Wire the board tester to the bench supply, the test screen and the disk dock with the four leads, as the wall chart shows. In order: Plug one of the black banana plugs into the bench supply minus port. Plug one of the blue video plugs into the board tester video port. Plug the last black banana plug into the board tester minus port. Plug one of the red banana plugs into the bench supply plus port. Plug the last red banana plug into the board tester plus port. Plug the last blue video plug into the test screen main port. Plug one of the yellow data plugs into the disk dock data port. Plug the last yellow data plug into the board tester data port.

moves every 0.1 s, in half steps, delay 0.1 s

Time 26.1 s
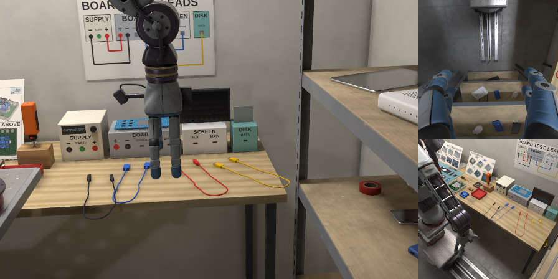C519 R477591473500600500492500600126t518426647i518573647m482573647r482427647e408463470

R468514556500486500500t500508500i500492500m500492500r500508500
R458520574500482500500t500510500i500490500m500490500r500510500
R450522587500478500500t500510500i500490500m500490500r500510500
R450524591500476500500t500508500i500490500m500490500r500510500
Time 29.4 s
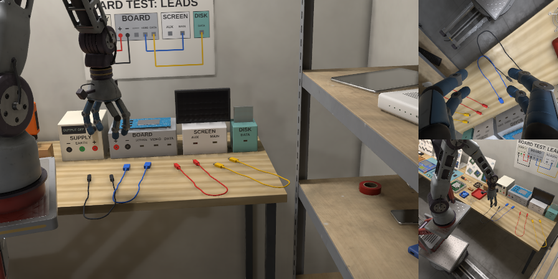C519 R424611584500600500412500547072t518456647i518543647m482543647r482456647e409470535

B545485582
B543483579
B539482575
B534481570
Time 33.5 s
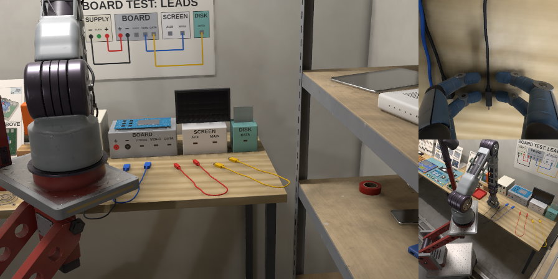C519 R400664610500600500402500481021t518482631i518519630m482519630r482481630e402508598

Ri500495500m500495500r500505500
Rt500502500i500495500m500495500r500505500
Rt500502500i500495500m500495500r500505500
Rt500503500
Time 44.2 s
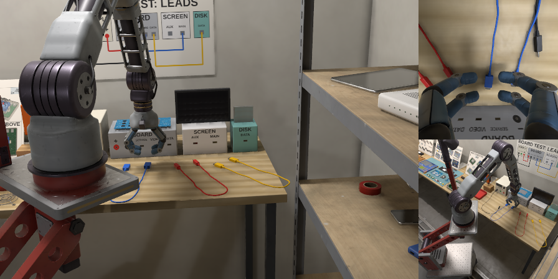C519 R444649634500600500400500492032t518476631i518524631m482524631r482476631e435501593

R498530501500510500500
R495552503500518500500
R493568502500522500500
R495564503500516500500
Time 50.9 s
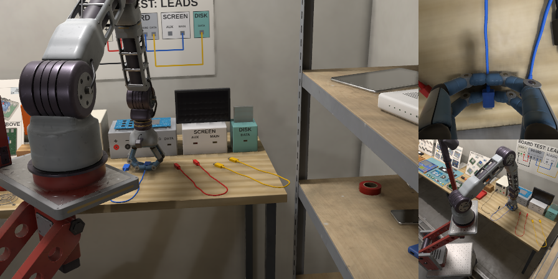C519 R443664634500600500400500505000t518491626i518503623m482516629r482484629e436513601

R527488482500504500500
R537488474
R545498468500504500500
R542506469500504500500
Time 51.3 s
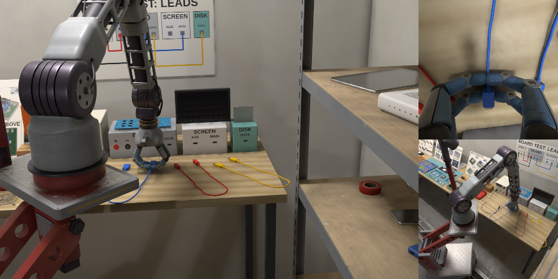C519 R450663630500600500400500508000t518491626i518503623m482516629r482484629e442511598

R533510475498504500500
R520510484
R508506494500502498500
Rt500508496i500490494m500475484r500525485
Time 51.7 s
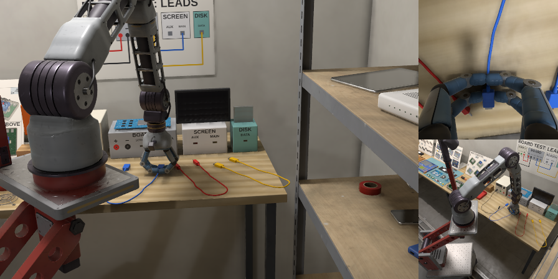C519 R455664626500600500400500510000t518491626i518503623m482516629r482484629e446512598

R500500500500500500500t500511495i500487493m500473483r500527484
hold
Rt500509496m500473484
Rt500508496i500487492m500474485r500526485
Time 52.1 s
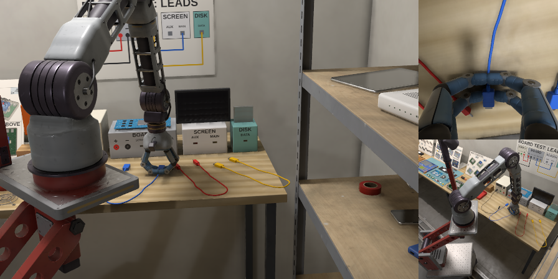C519 R455664626500600500400500510000t518493626i518504626m482516631r482484630e446512598

Rt500506497i500489494m500476487r500523487
Rt500494504i500509505m500497500r500503500
Rt500491504i500513504m500501499r500500499
Rt500488503i500516504m500505499r500496499
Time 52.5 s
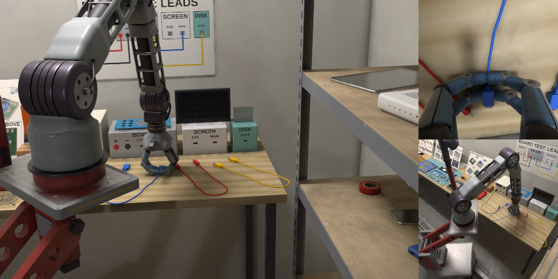C519 R455664626500600500400500510005t518488630i518509629m482516632r482483632e446512598

Rt500488502i500516502m500508498r500492498
Rt500489500i500512500m500511498r500489498
Rt500493500i500507500m500507500r500493500
Rt500497499m500503500
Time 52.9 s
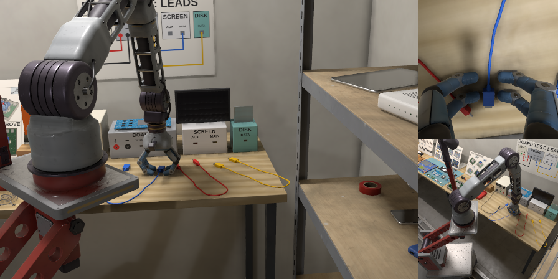C519 R455664626500600500400500510034t518475631i518525630m482526630r482474630e446512598

Rr500500501
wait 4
R500498500
R500484500
R500466500t500501500i500499500r500501500
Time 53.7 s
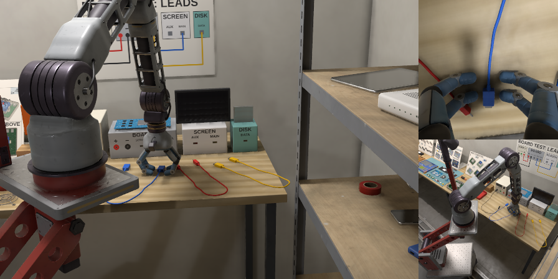C519 R455663626500600500400500510036t518474630i518526631m482527630r482474631e446511597

R493440502m500499500
R481420504500498500500t500504499i500494498m500494498r500507498
R449432508500494500500t500501500i500499500m500498500r500502500
R418466515500492500500t500503499i500495498m500496499r500505498
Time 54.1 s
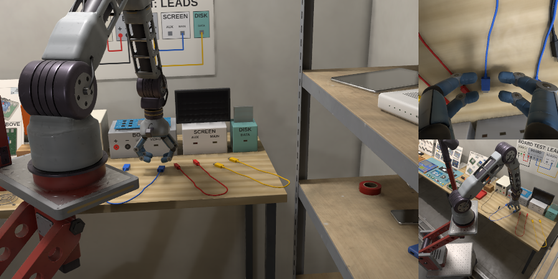C519 R450650627500600501400500508030t518477630i518522630m482523629r482478630e440500591

R399494519498490500500t500499501i500502501m500501501r500498501
R397500519500488500500
R414502514500490500500
R438502510500494502500
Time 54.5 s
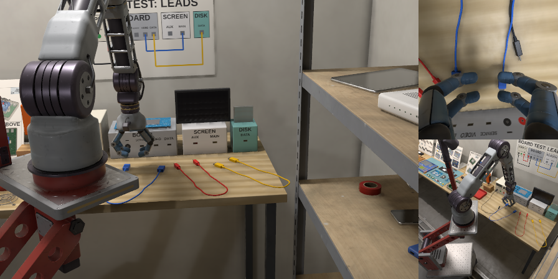C519 R430649630501600500400501501032t518476631i518524630m482524630r482476631e426499593

R466500506
hold
hold
hold
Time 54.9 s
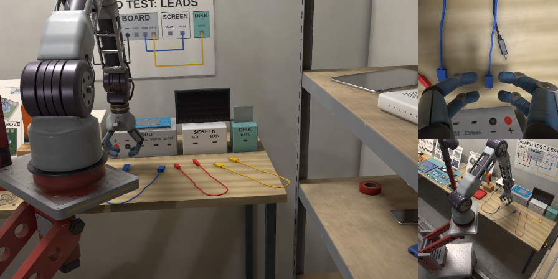C519 R426649631500600500400500500032t518476631i518524630m482524630r482476631e423499593

R500514502
R498532501500504500500
R497556503500506500500
R497568503500508500500
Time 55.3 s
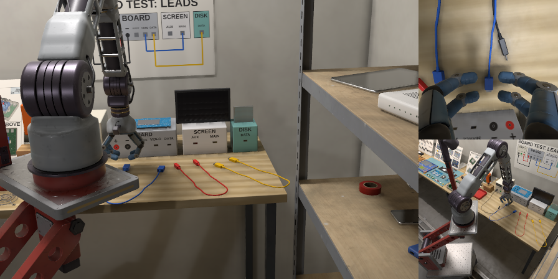C519 R425655631500600500400500502032t518476631i518524630m482524630r482476631e423504597

R500562502
R498542500
R500522500
hold
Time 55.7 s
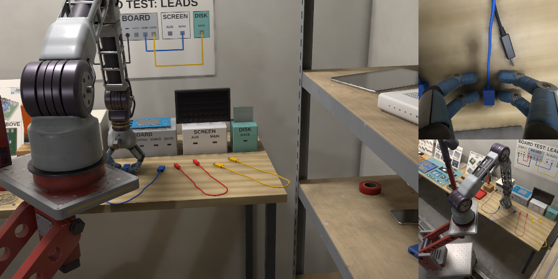C519 R425665631500600500400500504032t518476631i518524630m482524630r482476631e423512602

hold
Rt500503500i500498500m500499500r500502500
Rt500506500i500495500m500495500r500505500
Rt500509500i500492500m500492500r500509500
Rt500510500i500490500m500490500r500510500
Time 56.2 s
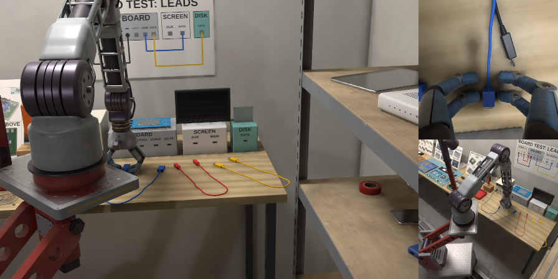C519 R425665631500600500400500504025t518480631i518521630m482521630r482479631e424512602

Rt500500498i500495498m500496498r500505498
Rt500505495i500488493m500488493r500513492
Rt500510492i500482487m500479486r500521485
Rt500512492i500482487m500477485r500522484
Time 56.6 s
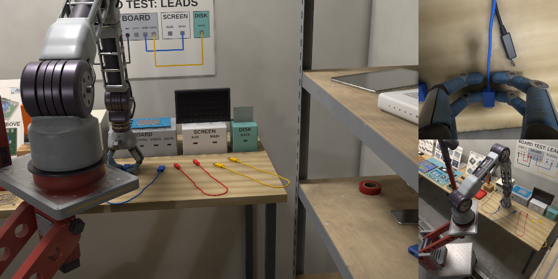C519 R425665631500600500400500504006t518487627i518510626m482517629r482485629e424512602

Rt500510495i500485492m500474485r500525484
Rr500526484
Rt500511495i500485492r500527484
Rt500512493i500484490m500473483r500528482
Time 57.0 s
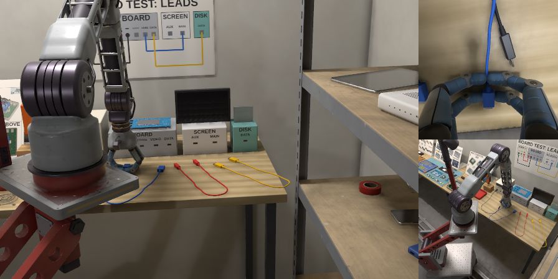C519 R425665631500600500400500504000t518491627i518506626m482516630r482484630e424512602

Rt500511493i500484490m500474484r500527483
Rt500510494i500486492m500475486r500526485
Rt500509495i500488493m500478488r500524487
Rt500507496i500489494m500479489r500522488
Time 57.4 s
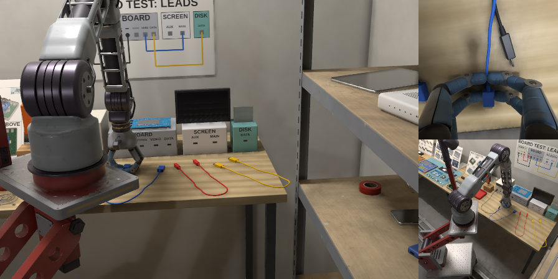C519 R425665631500600500400500504000t519491629i518506627m482515631r482484631e424512602

Rt500506496i500491495m500481490r500520489
R500498500t500504498i500494498m500485493r500517493
R501488502t500503498i500496498m500486494r500515493
R507474506i500497499m500487495r500514494
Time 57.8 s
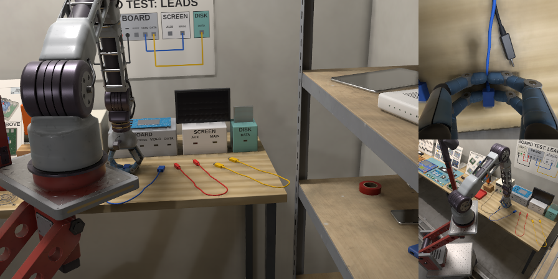C519 R425664631500600500400500504000t519491629i518506628m482516631r482484632e424511601

R523454514500496500500t500502499i500498499m500488495r500513495
R541440524500492500500t500501499m500489495r500511495
R567450537500488500500i500499500m500490496r500511496
R586474545500486500500t500500499i500500501m500491497r500510496
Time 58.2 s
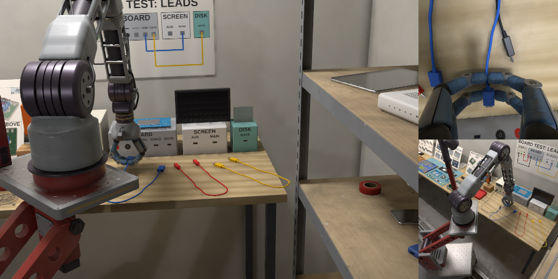C519 R431654635500600500400500500000t519491629i518506628m482516632r482484633e429505597

R589498548500488500500t500499500r500509496
R577508547500492498500i500501500m500492496
R550510541500496498500t500498501i500505501m500494497r500506497
R523506534t500499502i500505502m500493497r500507497
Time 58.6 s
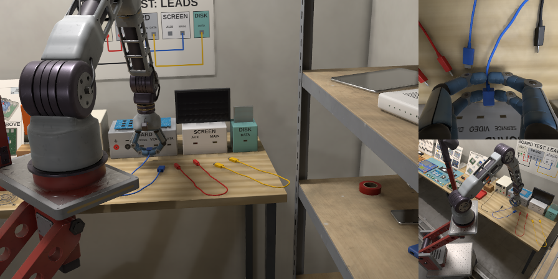C519 R448654645500600500400500493001t519490629i518508629m482516633r482484633e438510599

R506502520t500499501m500492496r500508496
Ri500501501m500491496
Rm500490496r500509495
Rm500489495r500510494
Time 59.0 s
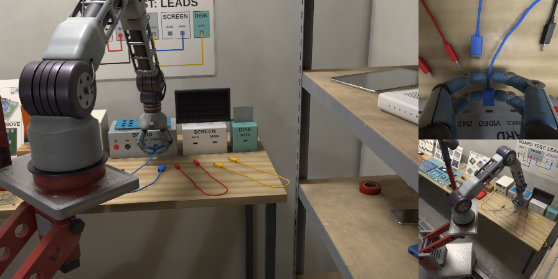C519 R449654648500600500400500493007t519489630i518512631m482516633r482484633e438512599

Rm500488494r500511494
Rm500487494r500512494
hold
R499500504m500486493r500513493
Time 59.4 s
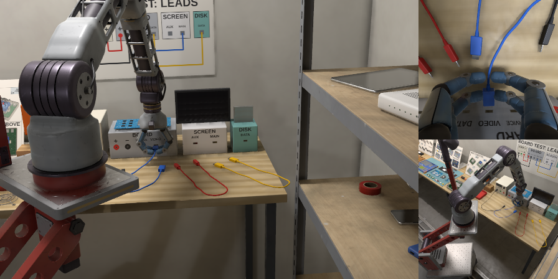C519 R449654648500600500400500493007t519489630i518512631m482516632r482484632e438511599

R500500510500498502500m500485493r500514493
R499502512m500484492r500515492
R502502511500500500500r500516492
R500500510m500483491r500516491
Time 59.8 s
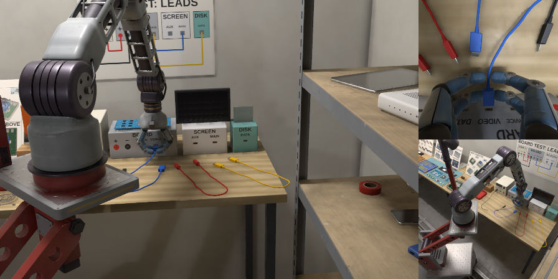C519 R449655650500600500400500492007t519489630i518512631m482516632r482484632e438513600

R500498510m500482491r500517491
R498498508m500482490r500518490
R501498506i500498500m500488494r500511494
R501498506t500504500i500495499m500495497r500505497
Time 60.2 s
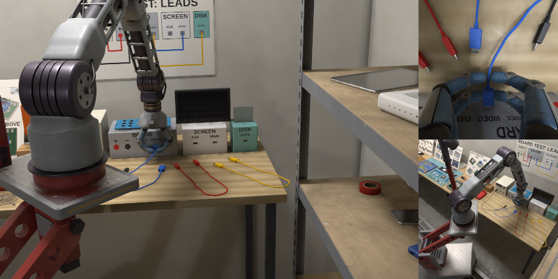C519 R449654652500600500400500492006t519489630i518511631m482515632r482484632e438513600

Ri500494499m500497498r500503498
Ri500495500
Rt500503500i500495500m500497498r500503498
Rt500504500i500494500m500498499r500502499
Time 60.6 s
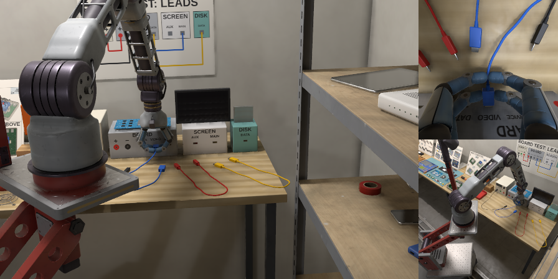C519 R449654652500600500400500492000t519492631i518507632m482516632r482483632e438513600

Ri500494499
Rt500503497i500493496m500493497r500507497
Rt500510492i500483488m500482490r500518490
Rt500516486i500475479m500474482r500526482
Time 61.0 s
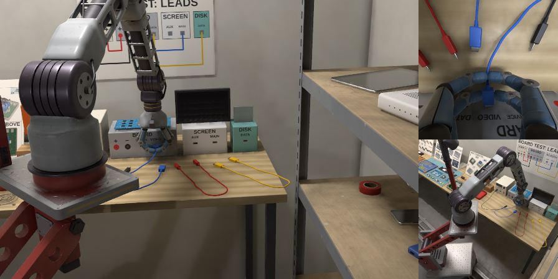C519 R449654652500600500400500492000t519492632i518506632m482515632r482484632e438513600

Rt500518485i500473477m500472480r500528480
R499500504
R501498504
R501498506m500473481
